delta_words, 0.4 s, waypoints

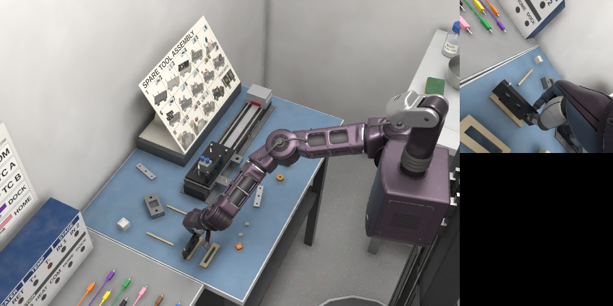R -127 1485 972, 8 98 16, -89 0 46, 0, tips 13 32 104, 14 47 105, 5 37 57, -8 33 51, -18 33 46. Base. Camera 2391, -1 75 66, 100 2 0

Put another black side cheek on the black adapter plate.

R right 1 up 19 away 1 tipaway 0t502518492i503480491m500500497r500500497l500500498 B500500500
